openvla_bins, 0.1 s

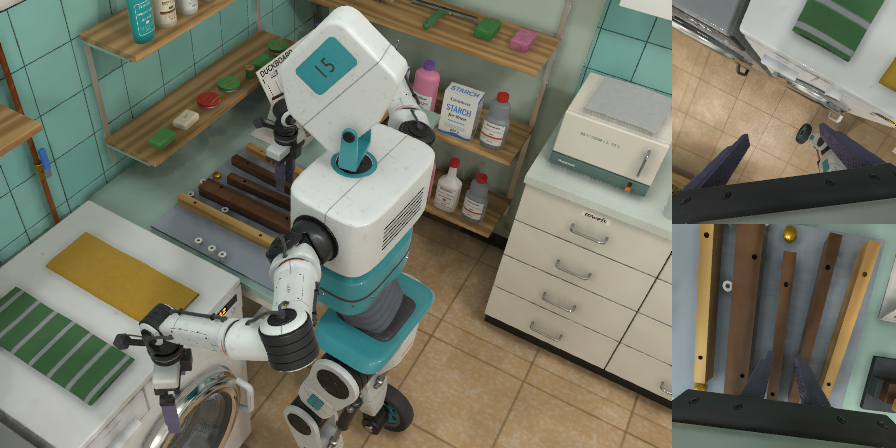R -153 -122 2047, -7 69 72, 52 -59 62, 38. L -338 371 1459, -4 71 70, -9 -70 71, 128. Base. Camera 2254, 5 -71 -71

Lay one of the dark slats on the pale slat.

125 134 132 128 129 125 76 128 128 128 128 128 128 255 128 128 128
